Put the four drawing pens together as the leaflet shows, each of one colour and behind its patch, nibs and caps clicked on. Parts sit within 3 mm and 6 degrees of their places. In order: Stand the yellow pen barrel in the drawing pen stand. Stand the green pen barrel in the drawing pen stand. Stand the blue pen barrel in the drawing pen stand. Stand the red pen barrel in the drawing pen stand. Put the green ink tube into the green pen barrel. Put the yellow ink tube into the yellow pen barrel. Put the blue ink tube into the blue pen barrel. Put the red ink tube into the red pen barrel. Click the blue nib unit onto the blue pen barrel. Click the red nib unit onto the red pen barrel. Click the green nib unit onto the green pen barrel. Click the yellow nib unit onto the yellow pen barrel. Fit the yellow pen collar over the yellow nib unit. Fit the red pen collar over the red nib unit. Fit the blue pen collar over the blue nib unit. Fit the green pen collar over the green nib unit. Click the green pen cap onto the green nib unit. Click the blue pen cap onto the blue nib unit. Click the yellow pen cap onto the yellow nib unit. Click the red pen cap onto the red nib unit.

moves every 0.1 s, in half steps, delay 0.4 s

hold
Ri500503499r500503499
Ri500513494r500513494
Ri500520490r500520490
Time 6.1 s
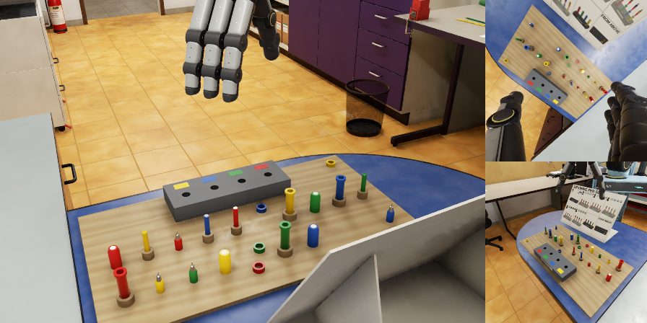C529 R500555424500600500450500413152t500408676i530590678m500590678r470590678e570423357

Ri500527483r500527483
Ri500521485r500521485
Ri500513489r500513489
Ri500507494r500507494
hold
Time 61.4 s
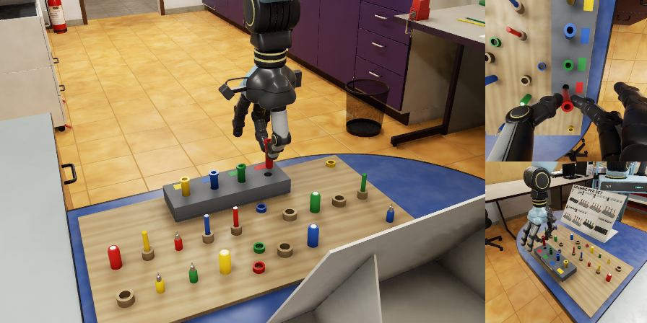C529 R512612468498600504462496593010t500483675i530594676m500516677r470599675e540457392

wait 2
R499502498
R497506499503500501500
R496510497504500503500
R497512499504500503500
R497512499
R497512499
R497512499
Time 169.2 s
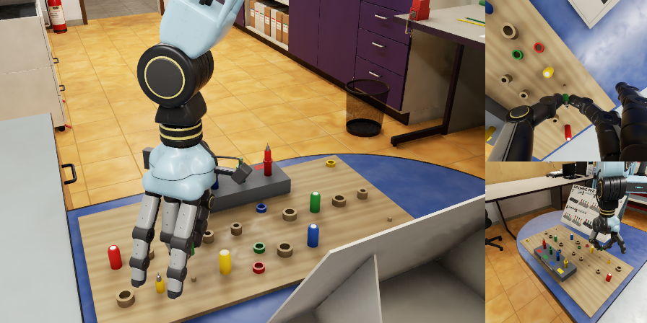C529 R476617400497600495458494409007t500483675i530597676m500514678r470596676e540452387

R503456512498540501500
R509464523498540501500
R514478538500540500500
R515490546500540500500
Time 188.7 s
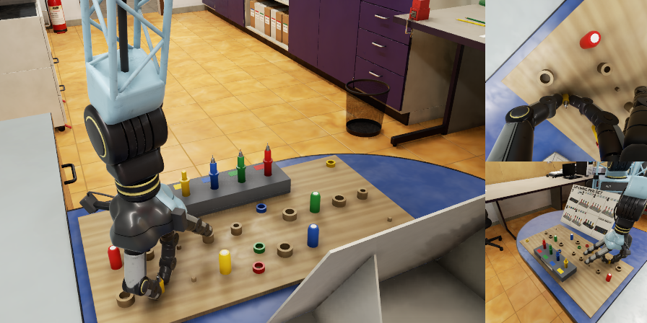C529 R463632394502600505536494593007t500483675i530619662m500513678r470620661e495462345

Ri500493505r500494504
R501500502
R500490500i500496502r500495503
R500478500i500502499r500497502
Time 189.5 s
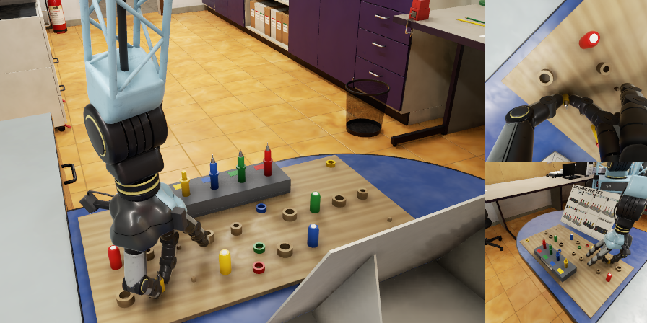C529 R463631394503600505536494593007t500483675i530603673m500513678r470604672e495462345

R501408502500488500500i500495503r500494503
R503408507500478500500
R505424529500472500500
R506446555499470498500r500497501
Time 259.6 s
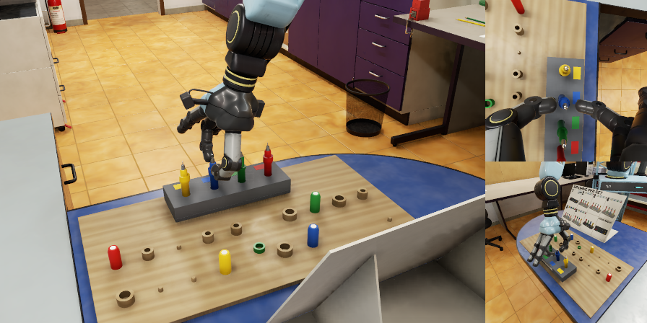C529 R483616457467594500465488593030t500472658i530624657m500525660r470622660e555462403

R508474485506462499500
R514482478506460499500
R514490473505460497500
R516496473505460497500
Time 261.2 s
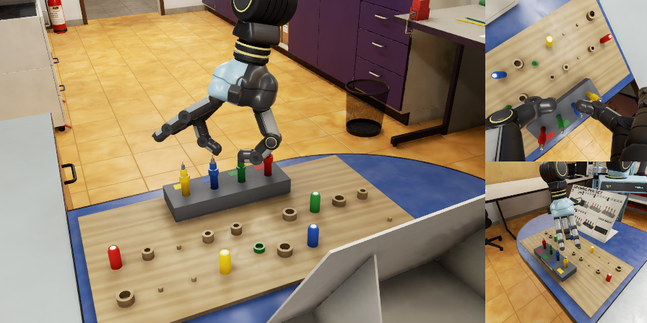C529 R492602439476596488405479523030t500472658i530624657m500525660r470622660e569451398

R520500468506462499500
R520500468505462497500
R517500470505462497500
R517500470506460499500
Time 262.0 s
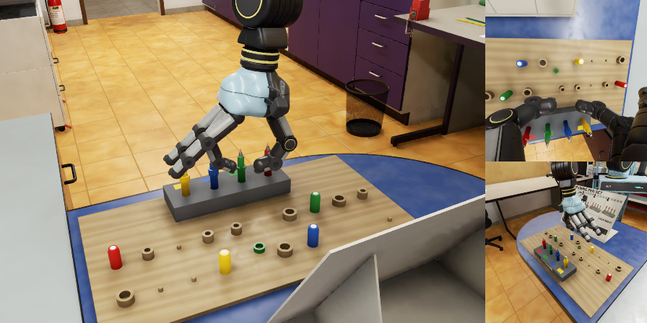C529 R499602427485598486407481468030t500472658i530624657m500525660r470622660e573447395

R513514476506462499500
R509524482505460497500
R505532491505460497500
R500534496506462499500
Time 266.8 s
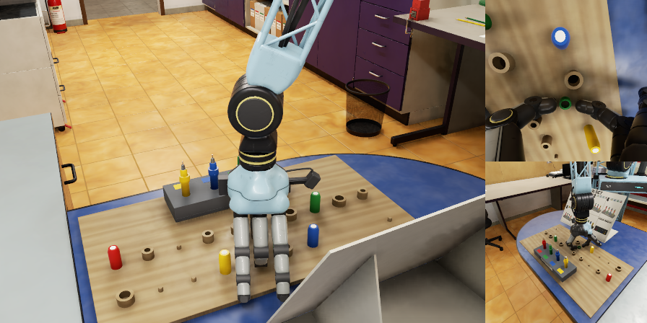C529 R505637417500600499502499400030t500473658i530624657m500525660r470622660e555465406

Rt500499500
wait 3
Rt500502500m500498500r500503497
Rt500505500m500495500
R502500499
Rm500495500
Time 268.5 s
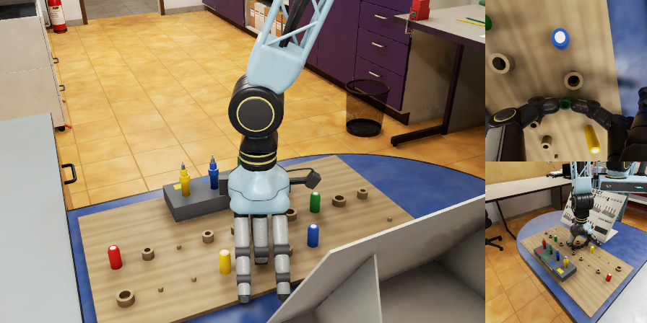C529 R505637417500600499502499400016t500478658i530624657m500517660r470621660e555465406

Ri500492506r500496503
Ri500492505
hold
Ri500496503r500496503
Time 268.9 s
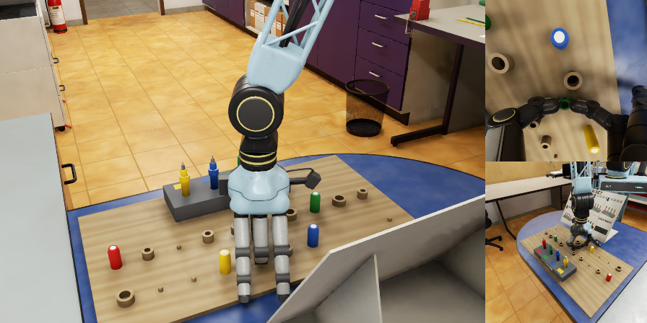C529 R505637417500600499502499400015t500478658i530617663m500516660r470616665e555465406

Ri500495503
Ri500496502
Ri500499500
Ri500499500
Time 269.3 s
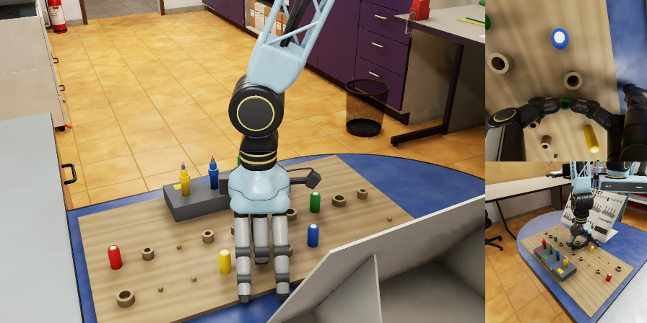C529 R505637417499600498502498400015t500478658i530607670m500516660r470615665e556465406

R498502501i500497501
R498498501
R499492503
R499486503
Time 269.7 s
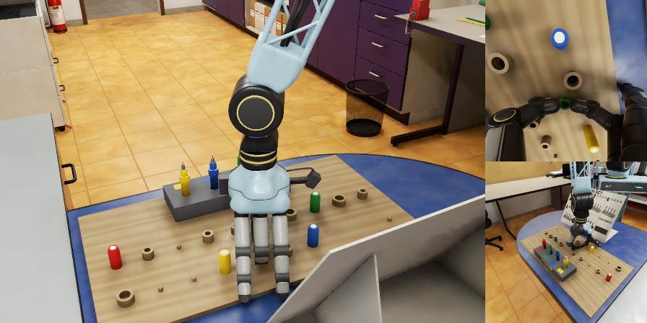C529 R505637417499600498502498400015t500478658i530603672m500516660r470614666e556465406

R500484500
R500482500
R500480500
R500480500
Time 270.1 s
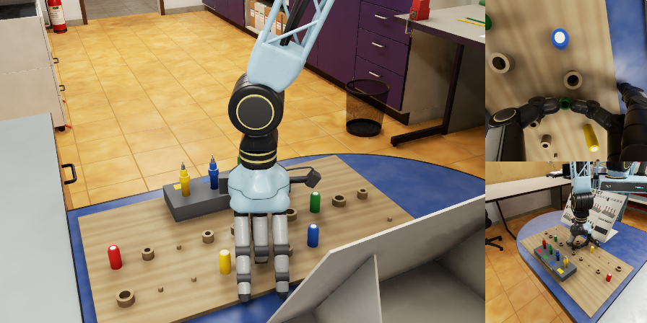C529 R505637417500600498502498400015t500478658i530601673m500516660r470614666e556465406

R500480500
R500480500
R500480500
R499482498
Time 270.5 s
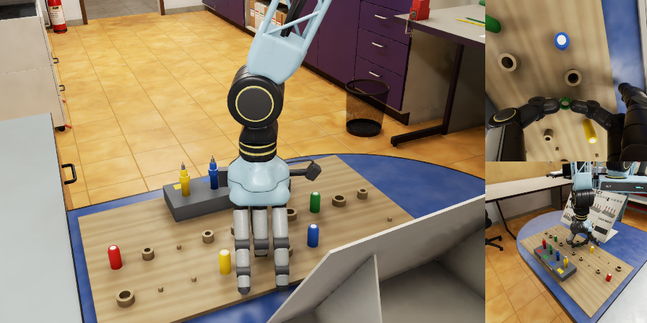C529 R505633417500600499502499400015t500478658i530601673m500516660r470610669e557462404

R499482498
R500486500
hold
hold
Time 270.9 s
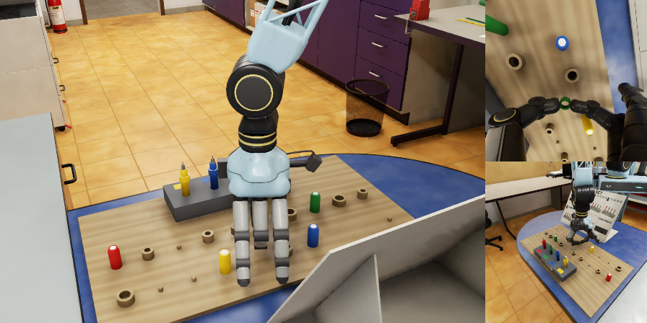C529 R505629417500600499502499400015t500478658i530601673m500516660r470610669e560459403

hold
hold
R500484500
R500468500
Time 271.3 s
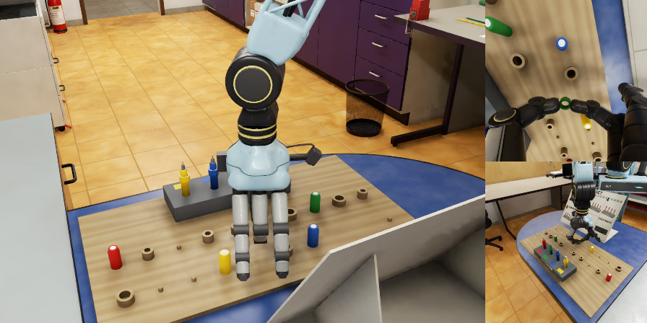C529 R505626417500600499502499400015t500478658i530601673m500516660r470610669e561457402

R503448501
R502442499500502500500
R501448502500516500500
R500460500499532498500
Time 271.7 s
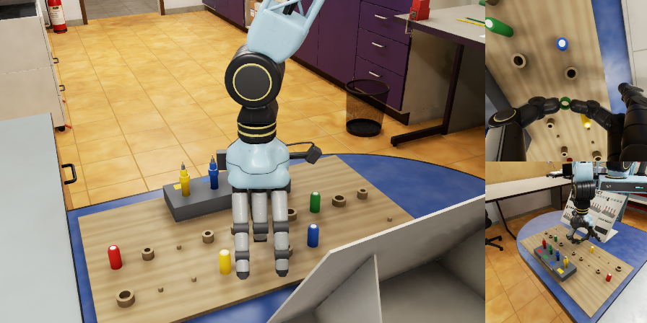C529 R505624417500600499502499400015t500478658i530601673m500516660r470610669e562457402

R500468500499540498500
R497468499500542500500
R499468498500542500500
R500468500500540500500
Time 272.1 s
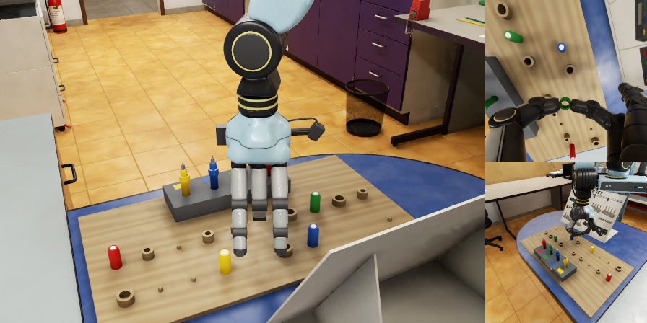C529 R505614417499600500495500400015t500478658i530601673m500516660r470610669e567450397

R500468504500540500500
R500470509500540500500
R497476517497540499500
R496484524497540499500
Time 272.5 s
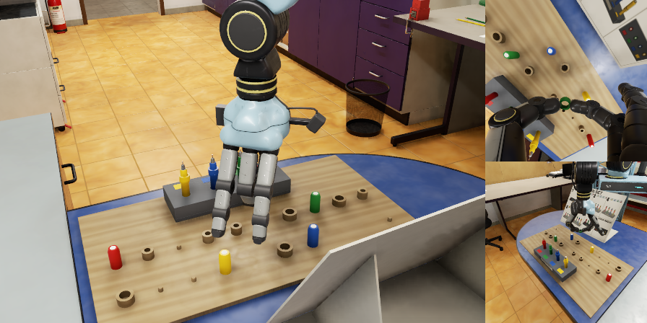C529 R505607417500600500466500406015t500478658i530601673m500516660r470610669e566445391

R494490529500540500500
R494496529500540500500
R495498531500540500500
R496500533500542500500
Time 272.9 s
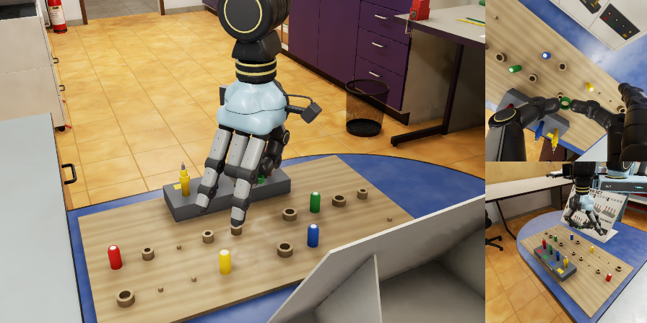C529 R504602419500600499443499418015t500478658i530601673m500516660r470610669e566441386

R496498533502542499500
R497498530502540499500
R497500530502540499500
R495500531500540500500
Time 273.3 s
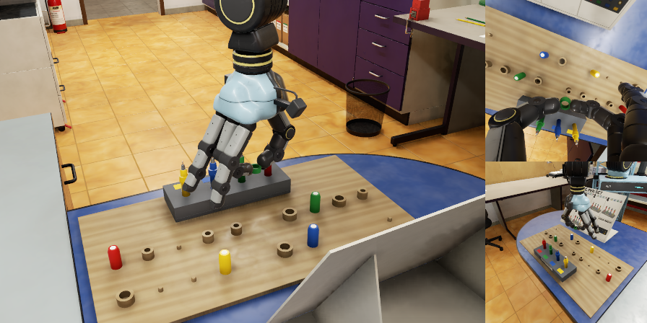C529 R503601426499600499420499440015t500478658i530601673m500516660r470610669e564441386

R495500531500540500500
R495500531501540502500
R495502531501540502500
R495500531502540499500
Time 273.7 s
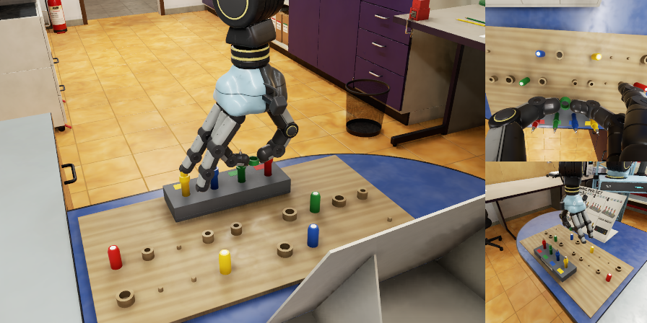C529 R502601432500600500406500466015t500478658i530601673m500516660r470610669e560442386

R495500531502542499500t500504498i500499501m500497500
R493500532500542500500
R495500531500540500500
R495500531500540500500m500494498
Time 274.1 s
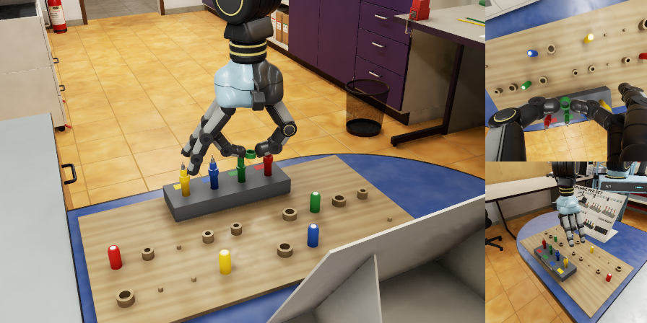C529 R501601438499600500400499491015t500478658i530601673m500516660r470610669e558444387

R494500529500540500500e487510506
R496500529500540500500
R497500530500540500500
R494498529503540501500
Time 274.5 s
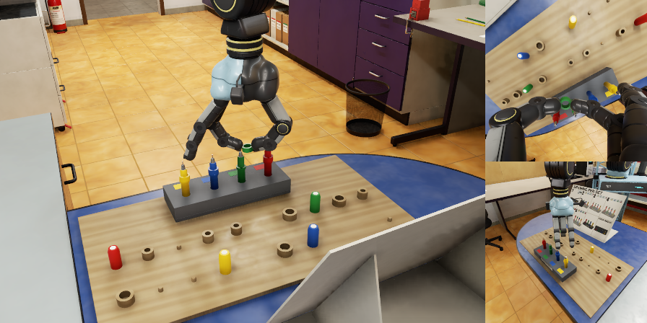C529 R500601445499600500402499520015t500479657i530600674m500517661r470610669e553446388

R495498531503540501500
R495498531500540500500
R493500532500542500500
R494502534500542500500
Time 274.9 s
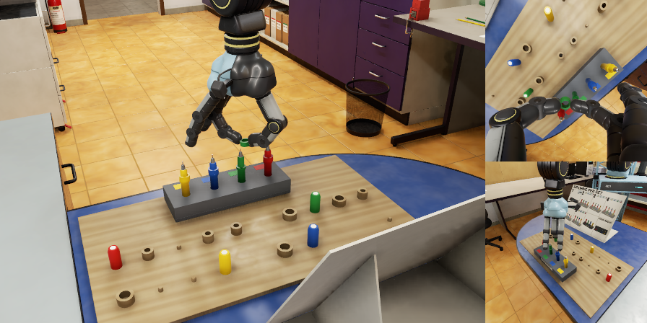C529 R499601451499600500412500547014t500479657i530600674m500517661r470610669e550448389

R494506529500540500500
R498512528500540500500
R498520519502540499500
R497524508502536499500m500494497
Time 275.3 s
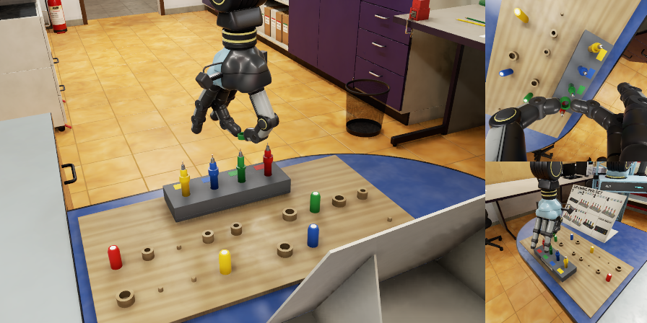C529 R498601458499600501432499574014t500479657i530600674m500517661r470610669e546451389

R500524500502522499500
R500520500501508502500
R502510499501502502500
hold
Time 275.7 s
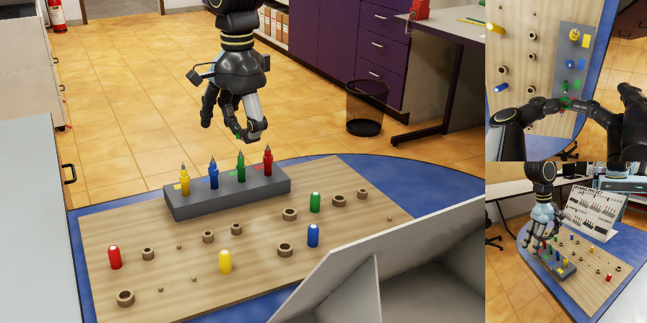C529 R497604463500600501456499590014t500479657i530600674m500517661r470610669e542454391

R500500500
hold
hold
hold
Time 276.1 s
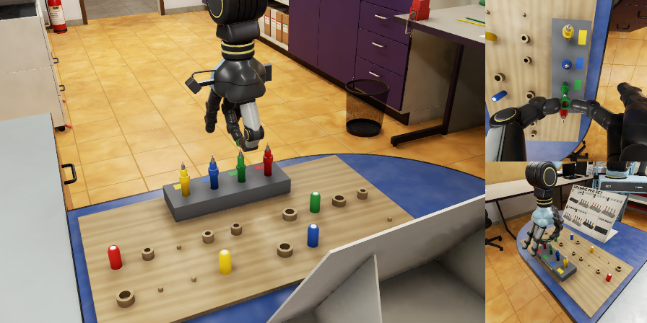C529 R497607463500600501462499593014t500479657i530600674m500517661r470610669e539457391

Rt500503499m500493496
hold
hold
hold
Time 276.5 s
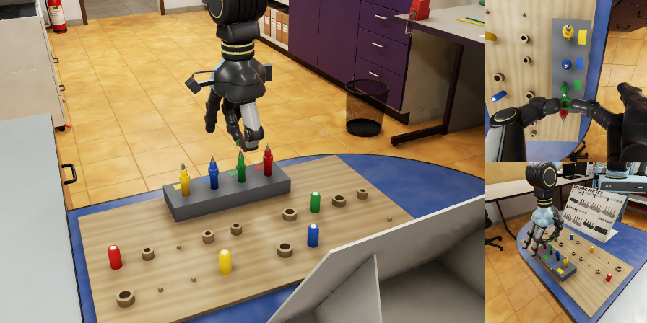C529 R497607463500600501462499593014t500479657i530600674m500517661r470610669e539457391

R499502498501500502500
R498506496508500507500
R500508496511500510500
R500510496508500507500
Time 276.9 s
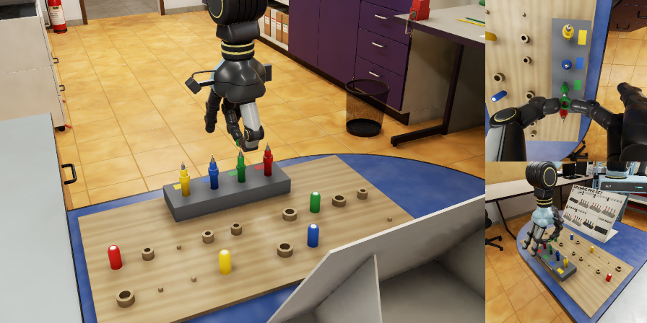C529 R497607463500600501462499593014t500479658i530600674m500516660r470610669e539457391

R499512498
R498514501
R500512500
R502510499
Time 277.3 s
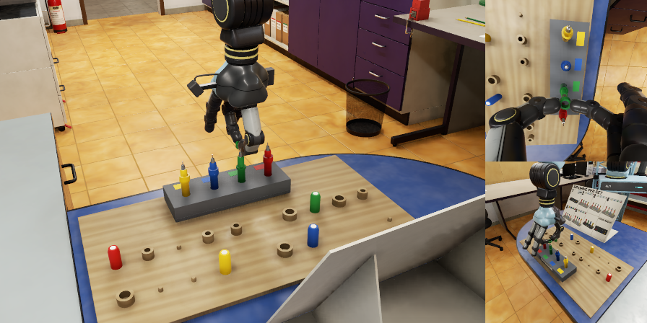C529 R497608462495600506463492592014t500479658i530600674m500516660r470610669e541455391

R500512500
R500510500
R500510500
R500508500
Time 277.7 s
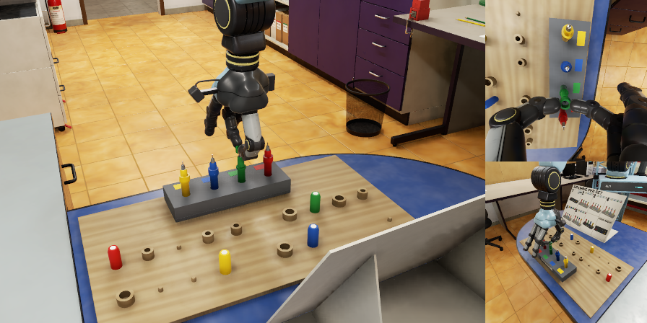C529 R497611462495600506463492592014t500479658i530600674m500516660r470610669e541456392

R500508500
R499506498
R499506498
R499506498
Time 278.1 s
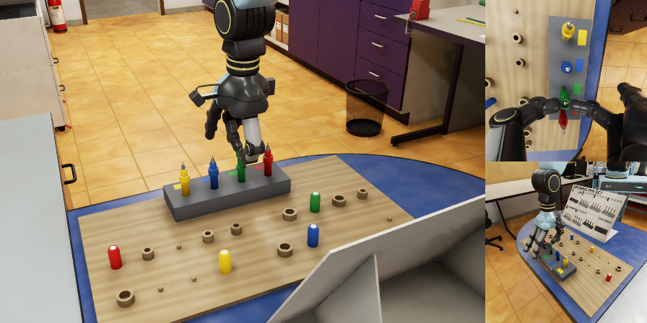C529 R497613462494600506463492592014t500479658i530600674m500516660r470610669e540457392

R500508500
R500508500
R500508500
R500508500
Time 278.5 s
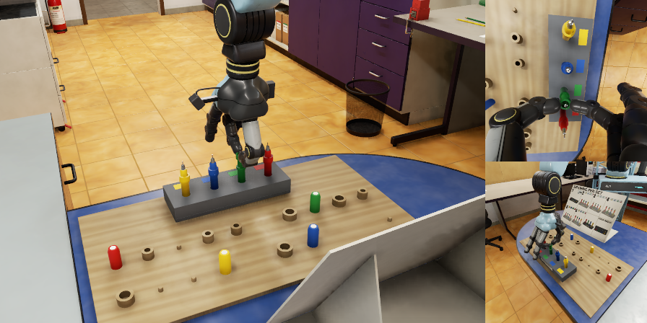C529 R497614462494600506463492592014t500479658i530600674m500516660r470610669e540458393

R501510502
R500510500
R500510500
R499510498
